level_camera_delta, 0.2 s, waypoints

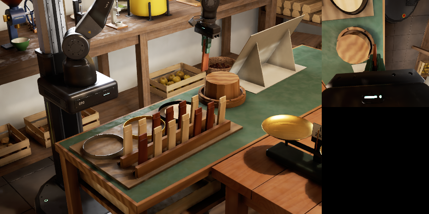R 170 731 1992, -6 100 6, -65 -8 75, 9. Base. Camera 936, -2 45 89, 100 4 0

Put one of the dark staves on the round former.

R511524497500500500491 B500500500
